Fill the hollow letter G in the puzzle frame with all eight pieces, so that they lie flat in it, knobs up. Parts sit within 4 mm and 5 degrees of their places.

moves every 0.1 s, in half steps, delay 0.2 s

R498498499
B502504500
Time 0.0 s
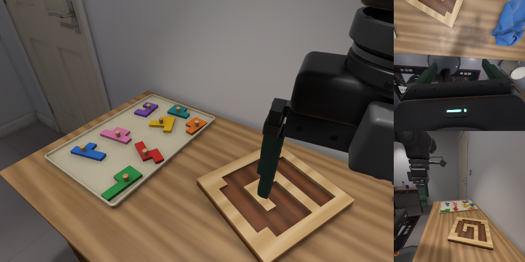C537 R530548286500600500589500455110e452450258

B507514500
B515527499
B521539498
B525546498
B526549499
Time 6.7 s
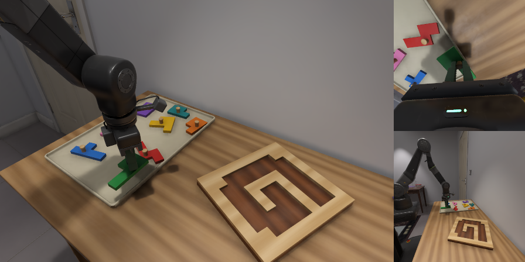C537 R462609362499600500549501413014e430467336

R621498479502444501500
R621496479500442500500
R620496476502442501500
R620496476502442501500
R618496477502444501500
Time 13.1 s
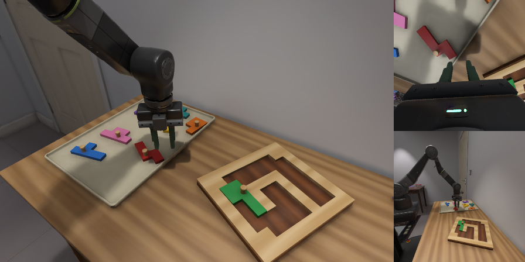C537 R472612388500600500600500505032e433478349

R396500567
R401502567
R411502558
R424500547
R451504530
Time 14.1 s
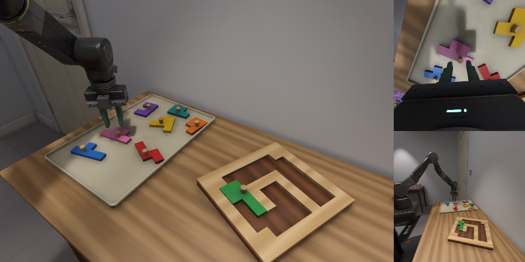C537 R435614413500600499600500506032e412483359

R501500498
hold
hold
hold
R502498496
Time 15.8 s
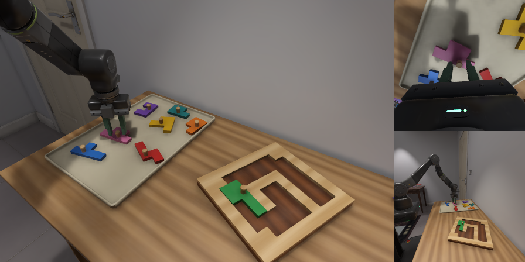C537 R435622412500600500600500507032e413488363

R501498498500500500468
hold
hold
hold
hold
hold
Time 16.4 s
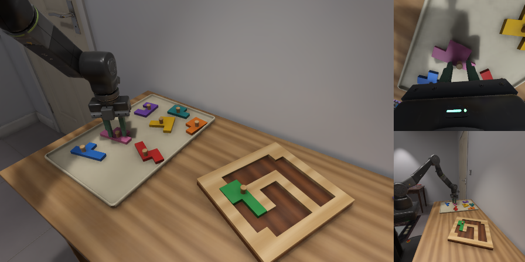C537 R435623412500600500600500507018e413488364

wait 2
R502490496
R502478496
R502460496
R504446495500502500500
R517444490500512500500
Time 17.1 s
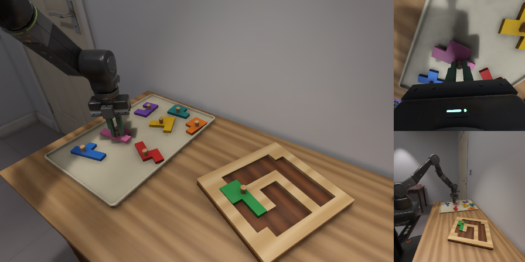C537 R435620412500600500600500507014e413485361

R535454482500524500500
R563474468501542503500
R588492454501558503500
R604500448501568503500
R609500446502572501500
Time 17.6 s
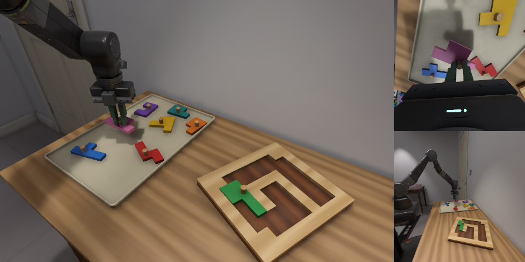C537 R446609407499600501598501482014e420479354

R612500444502574501500
R612500444501574503500
R612498444501574503500
R611496442501574503500
R610496444501574503500
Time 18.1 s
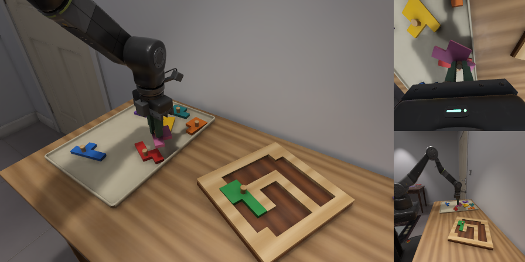C537 R477609392498600503564504423014e440479347

R607498445501574503500
R606498447500572504500
R606496447500572504500
R601500449498570504500
R590502455498564504500
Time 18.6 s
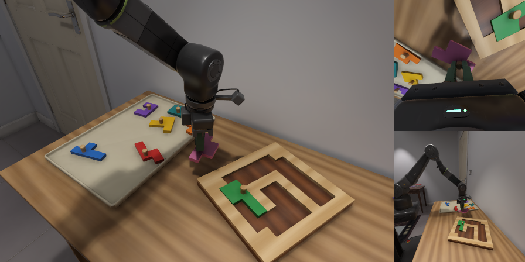C537 R507609377496600506498506400014e458483338

R567504465499548502500
R542506476500530500500
R518516488500516500500
R504524495
R501522498
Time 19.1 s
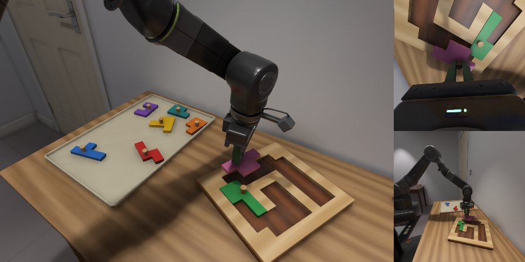C537 R527611368496600507453504412014e468489334

R498516499
R498506499
hold
hold
hold
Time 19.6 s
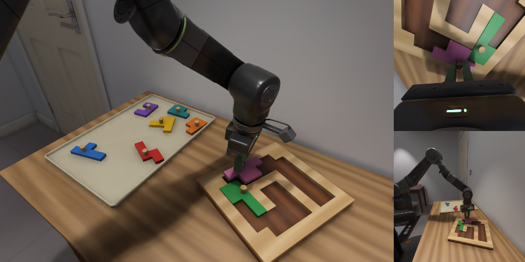C537 R527615367496600507452504412014e470491335

hold
R496498500
R495498502
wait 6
R496504498
R496510500501502503500
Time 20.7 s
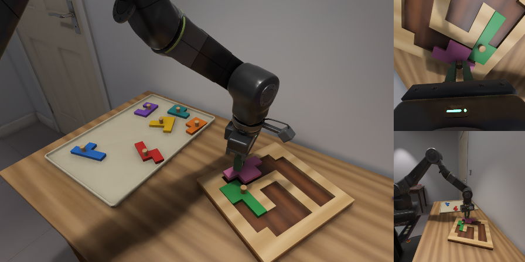C537 R527615368496600507452504412014e470491335

R497510501
R498508499
R500504496
R501500492
R500500494496500498500
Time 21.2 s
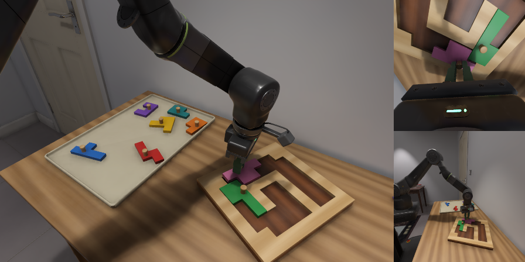C537 R527618368495600507452504413014e471493335

R499502497493500497500
R495506496493500495500
R493506495493500495500
R493506497493500495500
R494508498
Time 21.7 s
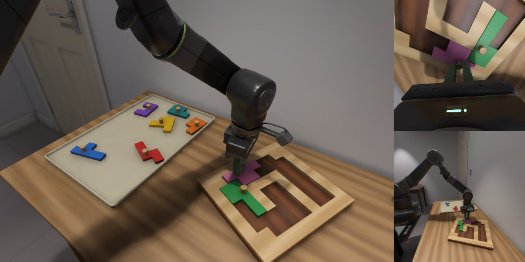C537 R526619367498600503452501412014e470493337

R496506498
hold
R497502497
hold
R497502497500500500518
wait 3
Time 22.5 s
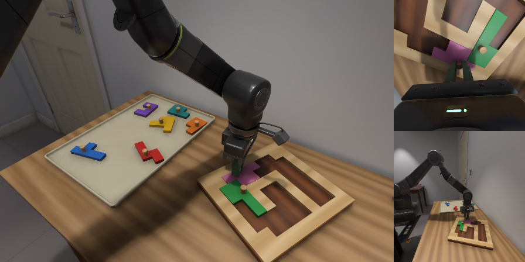C537 R526620367499600501452500412014e470494338

hold
hold
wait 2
R498490499
R497480501
R497464501
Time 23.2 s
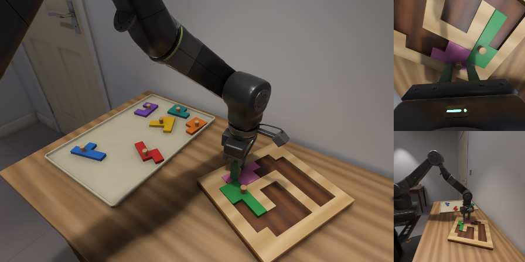C537 R526621367499600501452500412032e470494338

R496456505
R485466515498494499500
R472482532498486499500
R451496556500474500500
R434500576500464500500
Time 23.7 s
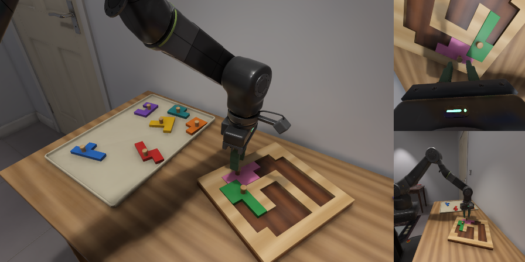C537 R524612370499600500455500411032e465489338

R423500592500460500500
R419500596502458501500
R419500596502456501500
R419498596500456500500
R420498595500458500500
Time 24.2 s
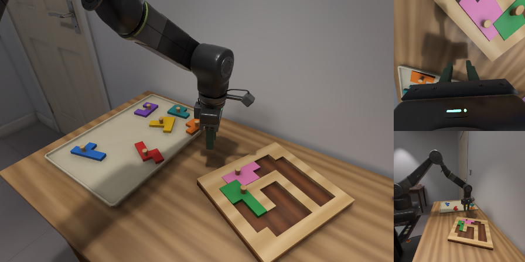C537 R505612393499600500489500401032e452491350

R420500595502458501500
R420500595502458501500
R422496595501456498500
R420496595501456498500
R417496591502458501500
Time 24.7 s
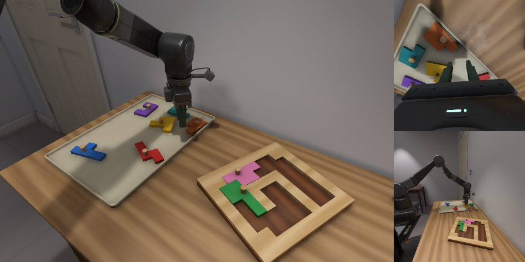C537 R483612419499600500530500405032e438497363

R419498592502458501500
R423500592502458501500
R431502584500462500500
R443500570500468500500
R464504546502480501500
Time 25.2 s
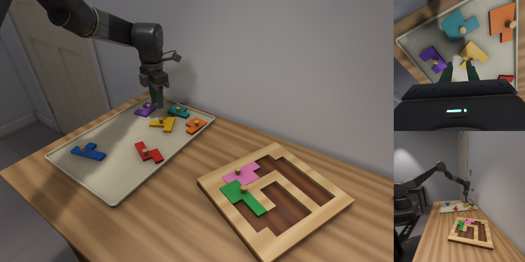C537 R461612445500600500566500425032e425509374

R482508523502490501500
R495506507
R497502501
hold
R501500498
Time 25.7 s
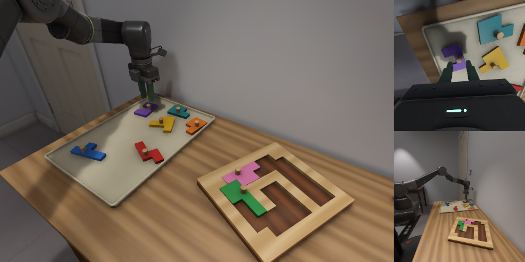C537 R454614455500600500575500434032e422515377

hold
hold
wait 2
R502498496
hold
R502498496
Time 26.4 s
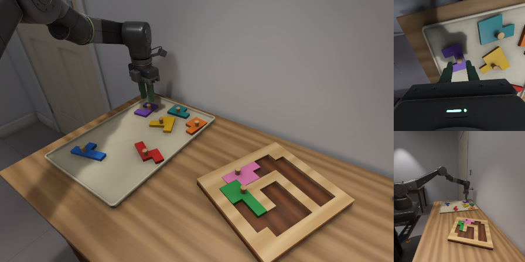C537 R454614455500600500575500434032e422515377

hold
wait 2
R499508497
R499520497
R499530497
R501532498
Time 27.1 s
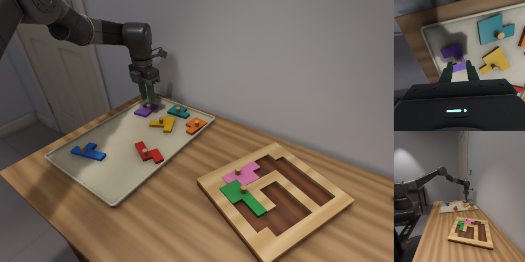C537 R454616454500600500575500434032e422516377

R501526498
R501516498
hold
hold
R498498499500500500468
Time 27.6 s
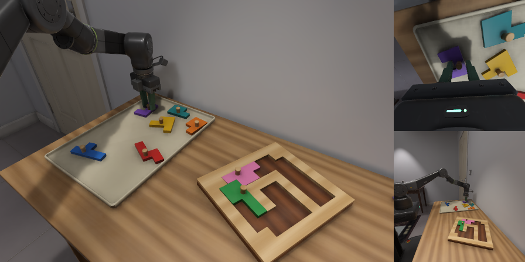C537 R454623454500600500575500434032e423520379

hold
R501498498
hold
hold
hold
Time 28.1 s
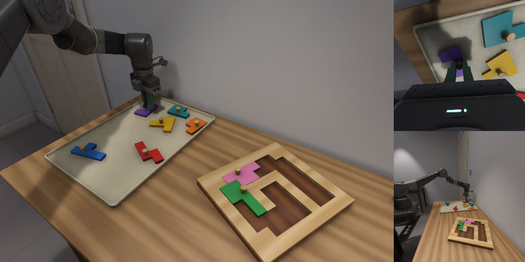C537 R454623455500600500575500434014e423520379

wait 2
R499490497
R499478497
R499460497
R502446496
R510444487
R521454470500504500500
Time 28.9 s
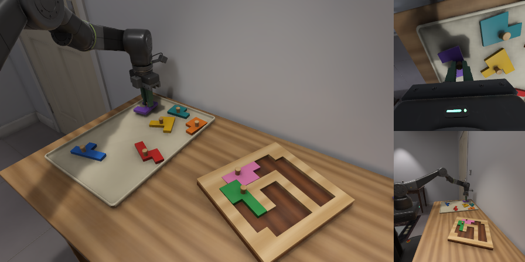C537 R454617454500600500575500434014e422515377

R541472448500508500500
R558488429502510501500
R568496414501510503500
R573496407499512502500
R577498404499514502500
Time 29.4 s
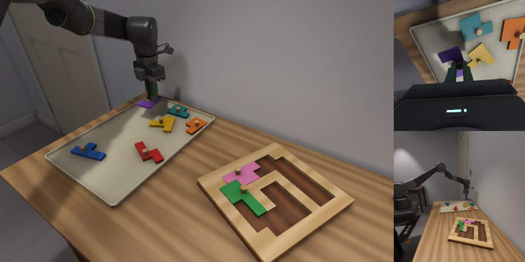C537 R464609442499600501571501430014e429502369

R577500402500514500500
R577498402500512500500
R575496403499512502500
R577498402499514502500
R580502401499514502500
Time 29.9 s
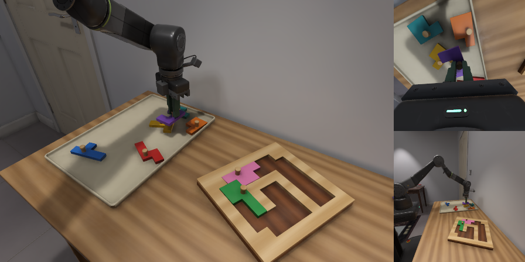C537 R486609415498600501562502422014e443491357

R579500403499512502500
R578500405500512500500
R578498405500514500500
R578498405499514502500
R578496407499512502500
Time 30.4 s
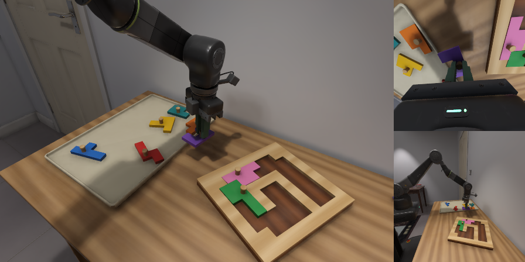C537 R506609392496600502553503415014e454488347

R577496408500512500500
R578496407500514500500
R577498404499514502500
R575498401499512502500
R575500403500512500500
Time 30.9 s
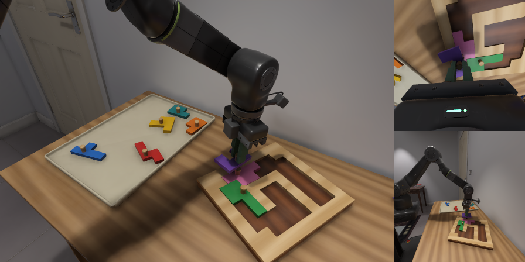C537 R530609363495600503540505408014e471489330

R571500406498512499500
R567498415497512501500
R552502437500510500500
R532510459500506500500
R515520480
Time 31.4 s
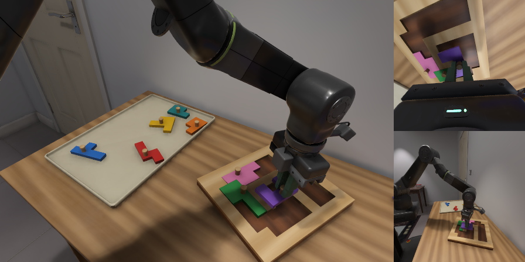C537 R550609338493600503529505404014e483494318

R505532493
R500528500
R497516501
R497506501
hold
